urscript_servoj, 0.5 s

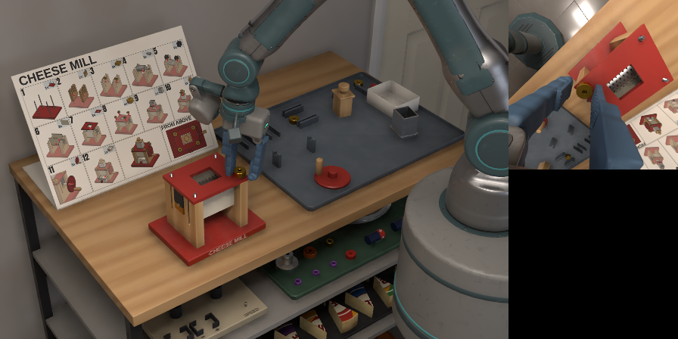R joints -41 27 115 -1 33 96, 410 326 155, 6 4 -100, 82 57 7, 35. Torso joints 269. Base. Camera -759 1073 1165, 67 -46 -59, -56 -83 1
servoj([-0.7134, 0.4742, 2.0149, -0.0140, 0.5775, 1.6830])
rq_move(157)
set_torso([0.269])
set_base([0.000, 0.000, 0.0000])

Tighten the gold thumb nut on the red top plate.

servoj([-0.7150, 0.4807, 2.0041, 0.0279, 0.5922, 1.2852])
set_base([0.000, 0.000, -0.0001])
